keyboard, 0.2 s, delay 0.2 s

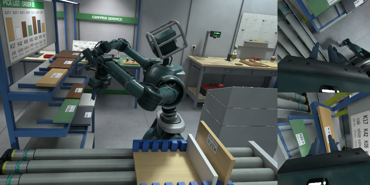R -340 317 1135, -74 56 -37, -58 -81 -6, 30. L -190 422 961, -23 96 18, 62 0 79, 30. Base. Camera 1580, 3 37 93, 100 -8 0

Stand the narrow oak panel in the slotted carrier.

R> a7 f14 s1 j4
